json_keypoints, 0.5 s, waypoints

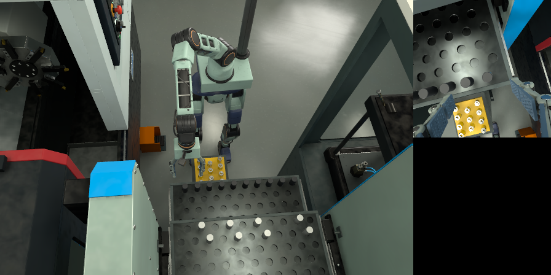R 614 -231 405, 26 -2 -97, -5 -100 0, 97. Base. Camera 1143 -276 1723, -46 10 -88, 13 99 4
{"arm": {"points": [582.5, -228.5, 520.7, 616.7, -171.9, 404.6, 611.0, -289.1, 405.1]}, "base": [0.0, 0.0, 0.000]}

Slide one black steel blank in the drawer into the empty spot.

{"arm": {"points": [487.8, -180.9, 551.6, 523.0, -104.3, 435.5, 515.3, -261.4, 436.1]}, "base": [0.1, -0.1, 0.000]}
